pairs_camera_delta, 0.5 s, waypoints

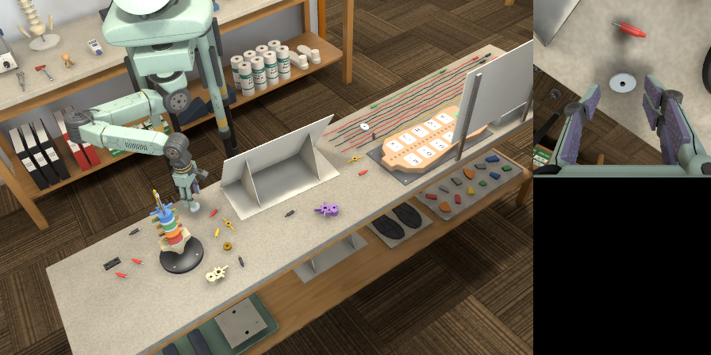R -266 69 1678, 11 70 71, -28 71 -65, 56. Base. Camera 2039, -11 -69 -71

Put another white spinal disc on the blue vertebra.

position x=+4 y=+33 z=+33 rotation rx=+0.1 ry=-0.9 rz=-1.0 | base forward=+0 left=+0 turn_left=+0.0
